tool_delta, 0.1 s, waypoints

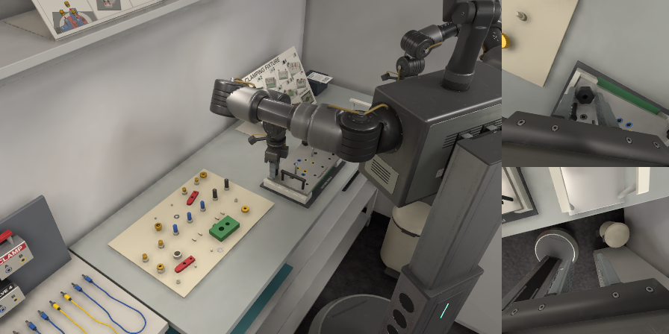R 563 843 1348, 0 100 0, 57 0 82, 44. L 87 969 1169, 0 100 0, 34 -1 94, 37. Base. Camera 1043, 0 63 78, 100 0 0

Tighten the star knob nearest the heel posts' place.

R500499500500499500500 L500499500500500444500 B500500501
